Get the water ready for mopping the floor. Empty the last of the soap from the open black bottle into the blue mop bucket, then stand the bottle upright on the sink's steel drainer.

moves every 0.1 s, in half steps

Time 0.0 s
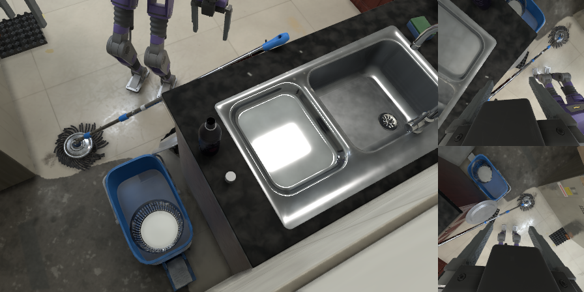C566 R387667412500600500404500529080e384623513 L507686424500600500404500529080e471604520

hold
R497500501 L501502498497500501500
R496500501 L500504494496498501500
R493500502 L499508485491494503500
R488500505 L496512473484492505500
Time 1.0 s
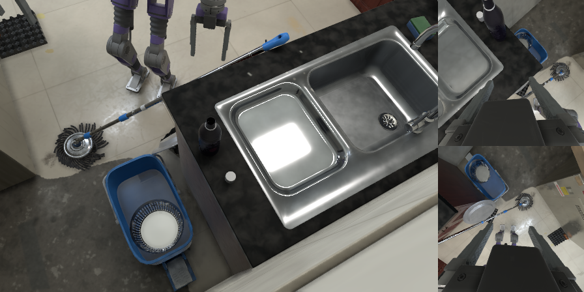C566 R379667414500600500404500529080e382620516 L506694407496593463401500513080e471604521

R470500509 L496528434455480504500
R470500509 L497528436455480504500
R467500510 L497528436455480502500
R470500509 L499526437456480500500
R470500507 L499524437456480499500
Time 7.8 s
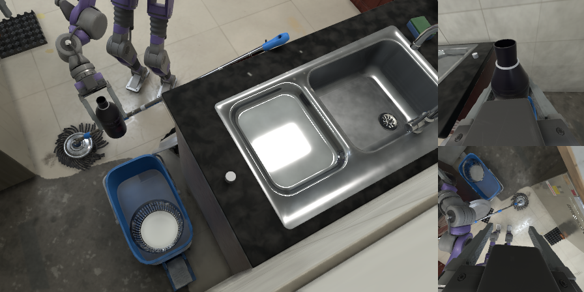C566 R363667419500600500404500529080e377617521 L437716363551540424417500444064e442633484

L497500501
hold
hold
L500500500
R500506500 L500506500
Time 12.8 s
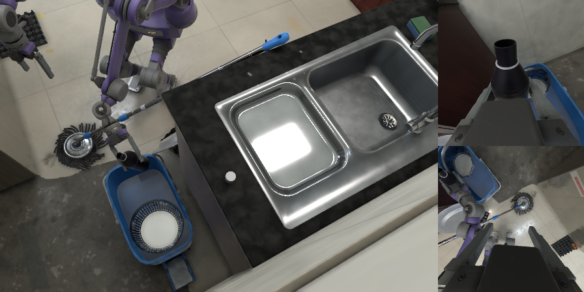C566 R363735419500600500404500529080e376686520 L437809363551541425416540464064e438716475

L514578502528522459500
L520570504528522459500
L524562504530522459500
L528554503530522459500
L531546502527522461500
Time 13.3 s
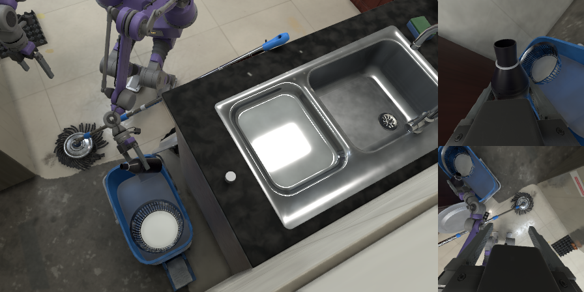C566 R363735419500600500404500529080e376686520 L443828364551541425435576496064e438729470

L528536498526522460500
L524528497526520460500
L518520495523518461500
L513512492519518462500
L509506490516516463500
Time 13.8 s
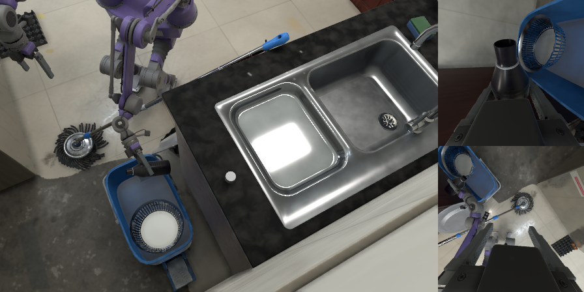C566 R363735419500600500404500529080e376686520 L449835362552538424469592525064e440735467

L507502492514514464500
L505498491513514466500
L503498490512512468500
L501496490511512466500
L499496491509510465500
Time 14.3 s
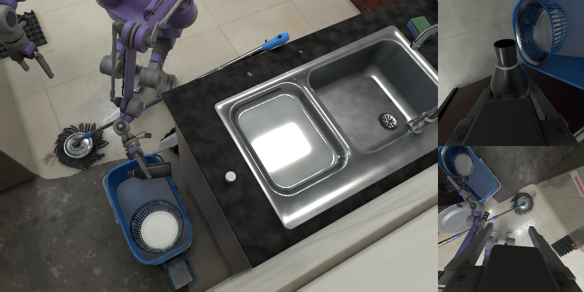C566 R363735419500600500404500529080e376686520 L450835360554531421504592539064e440740466

L497498491509510465500
L495498490511510466500
L492498491511508466500
L490496493511508466500
L488496492511508466500
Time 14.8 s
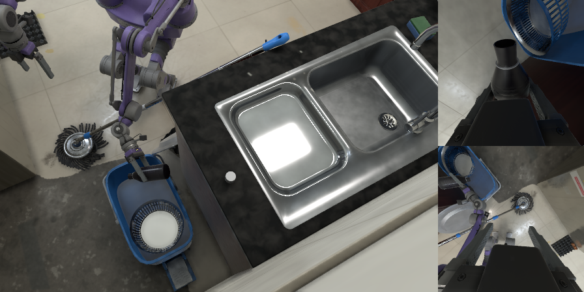C566 R363735419500600500404500529080e376686520 L448834357555521419537581546064e438746466

L486498491511506466500
L484498491513506466500
L484498491513506466500
L484498491513506466500
L483498488515506467500
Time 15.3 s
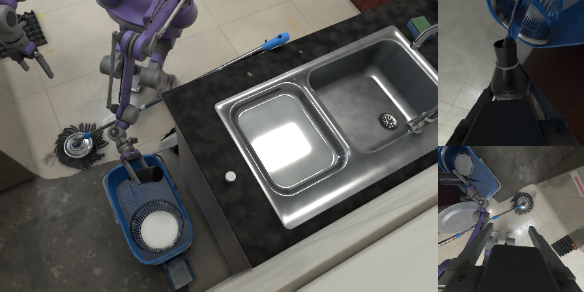C566 R363735419500600500404500529080e376686520 L444834355556512418563558552064e436753466

L483498488515504467500
L482498490514504469500
L484498491514502475500
L488500492511502480500
L491500495509502486500
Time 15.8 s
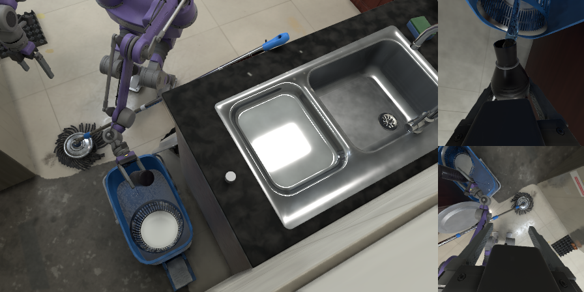C566 R363735419500600500404500529080e376686520 L440833352556509418577532556064e435757467

L493500496507502490500
hold
L498500499
hold
hold
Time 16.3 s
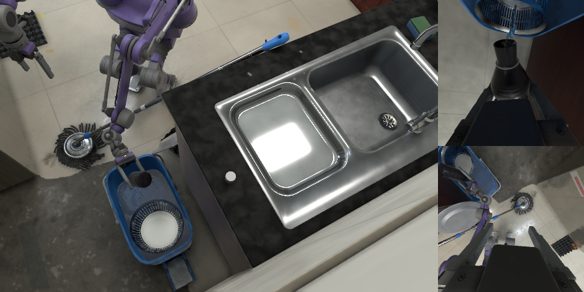C566 R363735419500600500404500529080e376686520 L439833351556509418578526556064e435758467

hold
hold
hold
hold
hold
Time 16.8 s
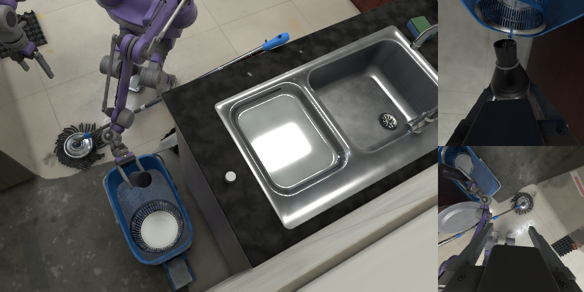C566 R363735419500600500404500529080e376686520 L439833351556509418578527556064e435758467

hold
hold
hold
hold
hold
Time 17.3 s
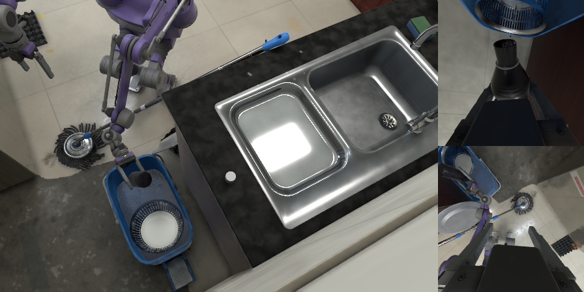C566 R363735419500600500404500529080e376686520 L439833351556509418578527556064e435758467

hold
hold
hold
hold
hold
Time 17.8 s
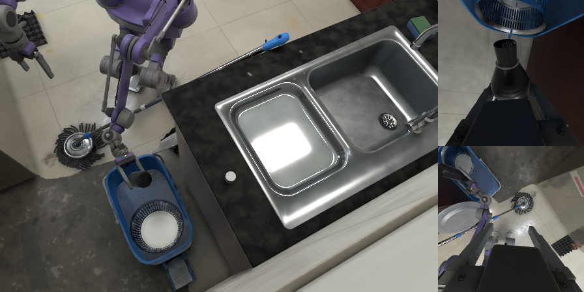C566 R363735419500600500404500529080e376686520 L439833351556509418578527556064e435758467

hold
hold
hold
hold
hold
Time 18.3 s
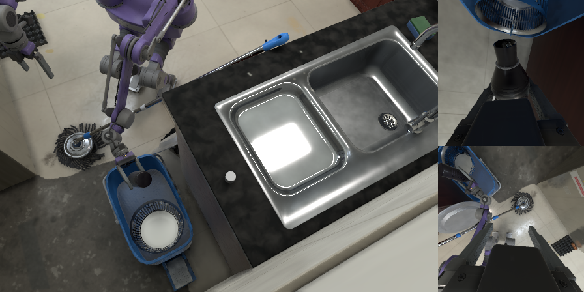C566 R363735419500600500404500529080e376686520 L439833351556509418578527556064e435758467

hold
hold
hold
hold
hold
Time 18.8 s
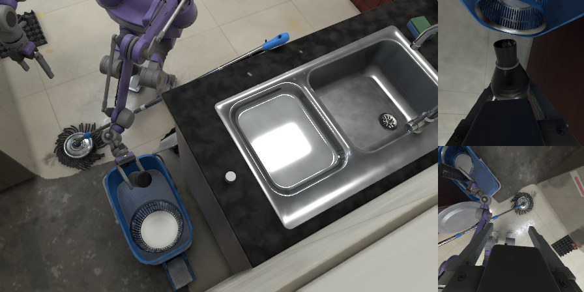C566 R363735419500600500404500529080e376686520 L439833351556509418578527556064e435758467

hold
hold
hold
hold
hold
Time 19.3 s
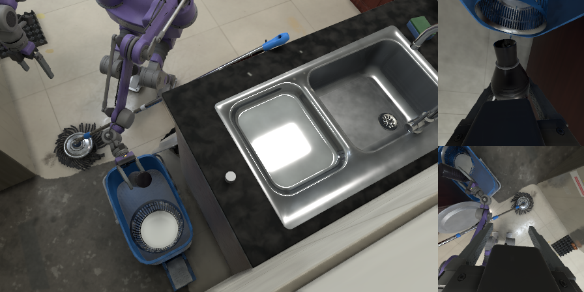C566 R363735419500600500404500529080e376686520 L439833351556509418578527556064e435758467

hold
hold
hold
hold
hold
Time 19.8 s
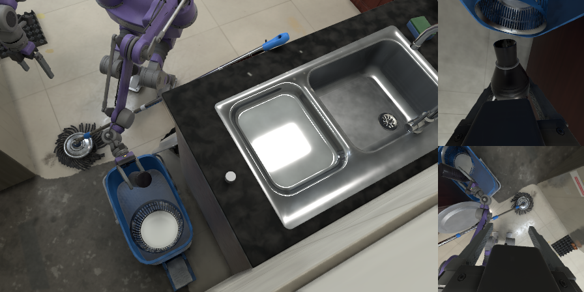C566 R363735419500600500404500529080e376686520 L439833351556509418578527556064e435758467

hold
hold
hold
hold
hold
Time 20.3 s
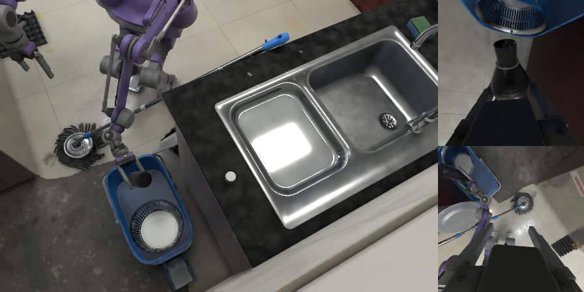C566 R363735419500600500404500529080e376686520 L439833351556509418578527556064e435758467

hold
hold
hold
hold
hold
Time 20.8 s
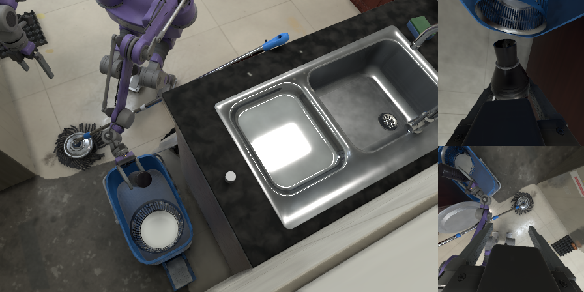C566 R363735419500600500404500529080e376686520 L439833351556509418578527556064e435758467

hold
hold
hold
hold
hold
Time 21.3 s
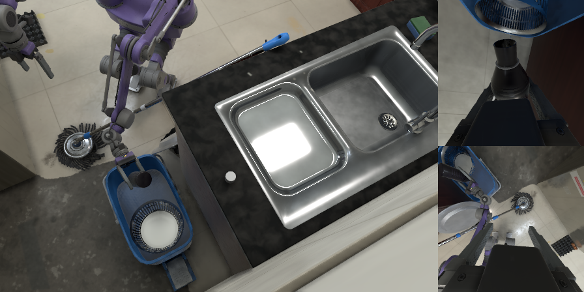C566 R363735419500600500404500529080e376686520 L439833351556509418578527556064e435758467

hold
hold
hold
hold
hold
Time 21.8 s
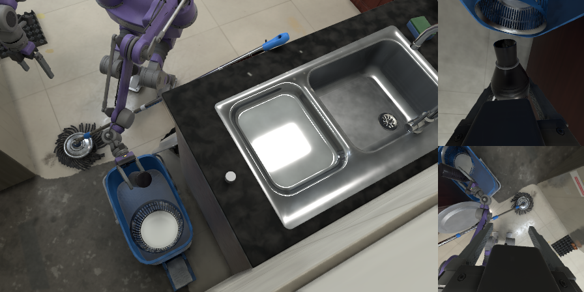C566 R363735419500600500404500529080e376686520 L439833351556509418578527556064e435758467

hold
hold
hold
hold
hold
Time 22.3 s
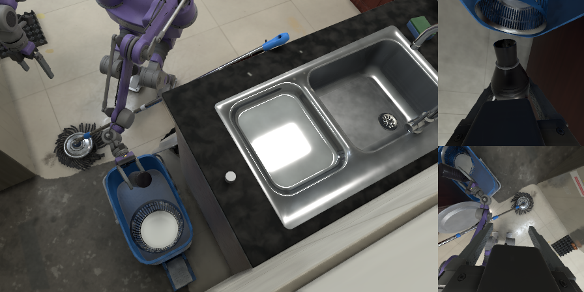C566 R363735419500600500404500529080e376686520 L439833351556509418578527556064e435758467

hold
hold
hold
hold
hold
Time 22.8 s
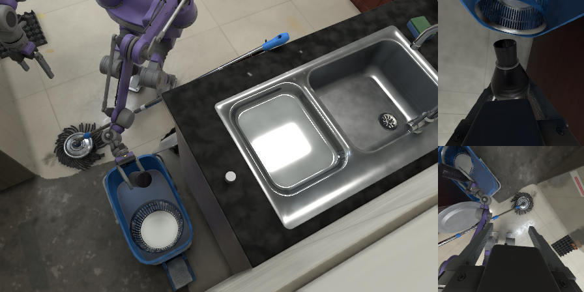C566 R363735419500600500404500529080e376686520 L439833351556509418578527556064e435758467

L504500501497500503500
L507500504495498509500
L508500507491498514500
L510500507490498518500
L516500509486498525500
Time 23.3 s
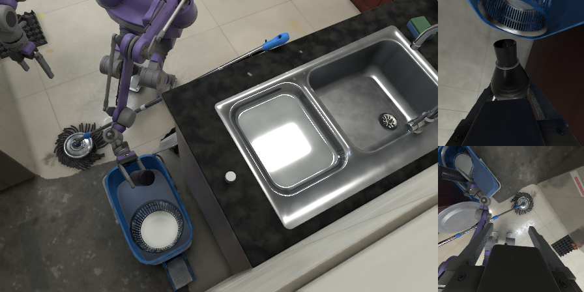C566 R363735419500600500404500529080e376686520 L441833352556510418575538555064e435756466

L520500511483496532500
L523500514481494540500
L525500514481492546500
L523492514482492551500
L521482513482490551500
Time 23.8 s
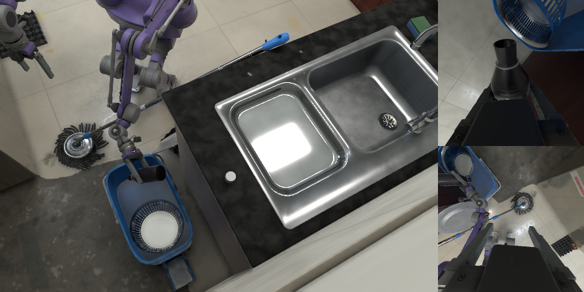C566 R363735419500600500404500529080e376687520 L447833356555517418549572549064e438748466

L517468514483488551500
L512454514483488551500
L508440513484486549500
L506426513484484549500
L502412513482484549500
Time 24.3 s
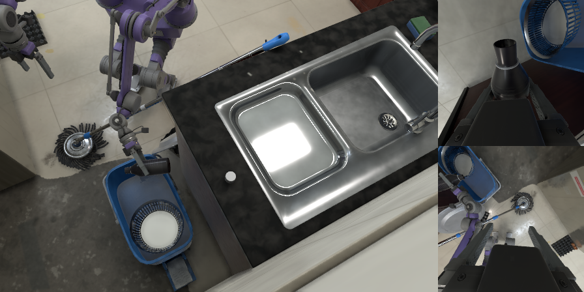C566 R363735419500600500404500529080e376687520 L450819360554531422502592538064e441726469

L498402514482482549500
L491396514481482546500
L487394513479480546500
L482392509477478545500
L477392505474478542500
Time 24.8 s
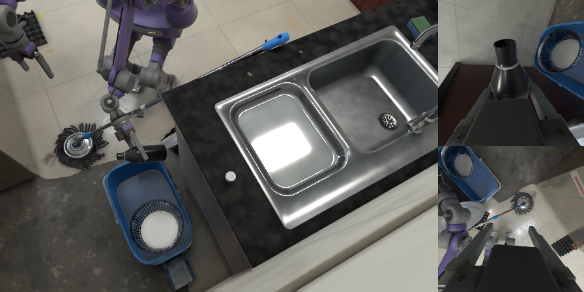C566 R363735419500600500404500529080e376687519 L447790363552541425454588516064e446701483

L474392502472478541500
L471390499472478541500
L472390497470478541500
L472390497470478541500
L476392496470478541500
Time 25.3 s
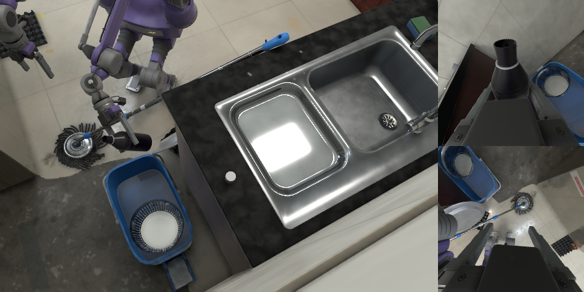C566 R363735419500600500404500529080e376687519 L439760363551541425424562482064e448689494

L482392496470478541500
L490394499471478539500
L496396499473480538500
L504388499477482532500
L516382501481484527500
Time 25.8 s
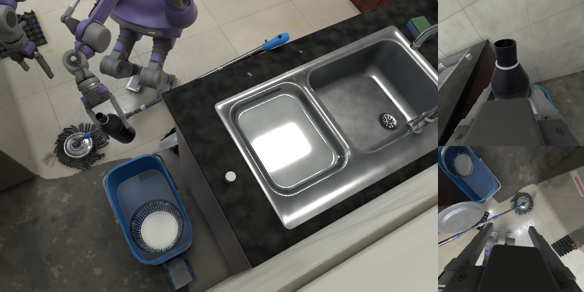C566 R363735419500600500404500529080e376687520 L437730363551541425414523454064e451683501

L542386501482486524500
L565398500483488520500
L590420502487490515500
L609446501490492511500
L621472501
